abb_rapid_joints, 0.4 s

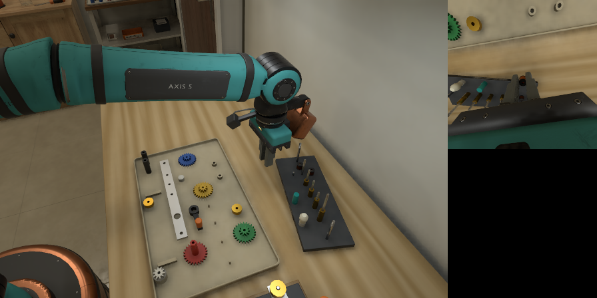R joints -8 21 83 0 77 -5, 849 118 869, -1 0 -100, -23 97 1, 15. Camera 673 -363 1381, 10 72 -69, 98 -18 -4
MoveAbsJ [-8.4,20.5,82.9,0.3,76.7,-4.8], vmax, fine, tool0;
g_MoveTo 14.8;

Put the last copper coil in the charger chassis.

MoveAbsJ [-6.2,26.8,75.5,0.2,77.7,-8.8], vmax, fine, tool0;
g_MoveTo 0.0;
